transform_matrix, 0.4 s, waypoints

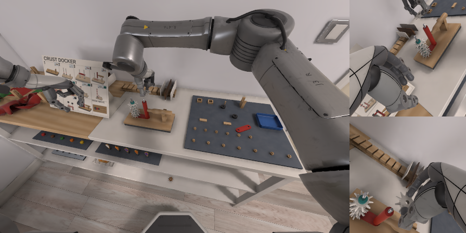R 622 140 191, 1 4 -100, 98 -19 0, 12, tips 17 34 125, 17 75 126, 7 49 68, -11 46 60. L 511 407 203, 0 0 -100, -78 62 0, 30, tips 15 -28 135, 26 -74 136, 7 -74 135, -11 -44 71. Base. Head 0 46. Camera 136 4 531, 70 0 -72, 0 -100 0
right matrix: 0.192 0.981 0.008 0.622 0.981 -0.193 0.039 0.140 0.040 0.000 -0.999 0.191; gripper: 0.012; thumb: 0.017 0.034 0.125; index: 0.017 0.075 0.126; middle: 0.007 0.049 0.068; ring: -0.011 0.046 0.060
left matrix: -0.624 -0.782 0.001 0.511 -0.782 0.624 -0.002 0.407 0.001 -0.002 -1.000 0.203; gripper: 0.030; thumb: 0.015 -0.028 0.135; index: 0.026 -0.074 0.136; middle: 0.007 -0.074 0.135; ring: -0.011 -0.044 0.071
base: 0.000 0.000 0.000
head: 0.002 0.797

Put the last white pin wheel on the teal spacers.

right matrix: 0.170 0.985 0.020 0.625 0.984 -0.171 0.055 0.206 0.057 0.011 -0.998 0.190; gripper: 0.000; thumb: 0.019 0.050 0.120; index: 0.019 0.059 0.120; middle: 0.007 0.048 0.068; ring: -0.011 0.045 0.060
left matrix: -0.624 -0.782 0.001 0.511 -0.782 0.624 -0.003 0.407 0.002 -0.003 -1.000 0.203
head: 0.003 0.797
